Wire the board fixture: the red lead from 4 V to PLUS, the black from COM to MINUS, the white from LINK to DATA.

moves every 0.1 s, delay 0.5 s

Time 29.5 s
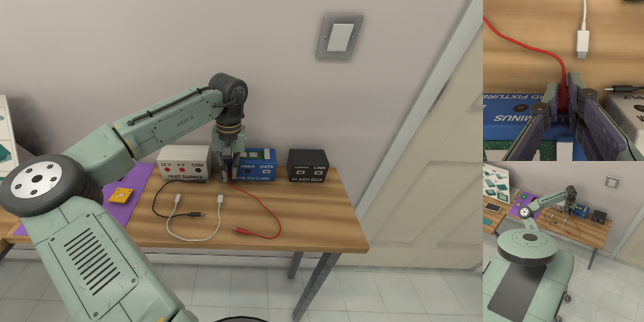C541 R490617364499600495400499502010e431567301 E500541

hold
hold
hold
R500501499
hold
hold
R501501498
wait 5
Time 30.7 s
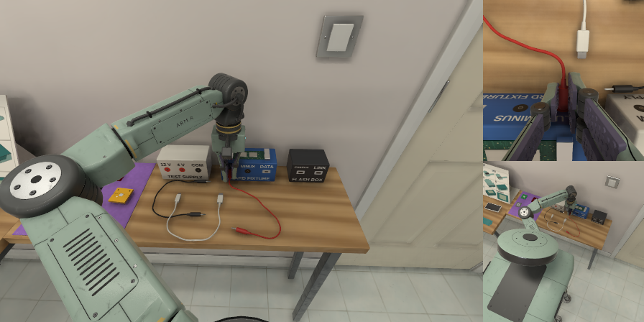C541 R490617364499600495400499502010e431567300 E500541

hold
R500500500500500500500
hold
hold
hold
R500500500500500500514
R500500500500500500512
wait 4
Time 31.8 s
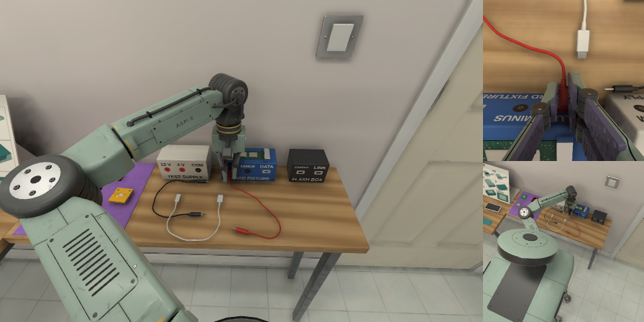C541 R490617364498600496400499502010e431567300 E500541

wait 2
R500495497500502500500
R500489494501503499500
R500486492503505499500
R500487490503507499500
R498492488502511499500
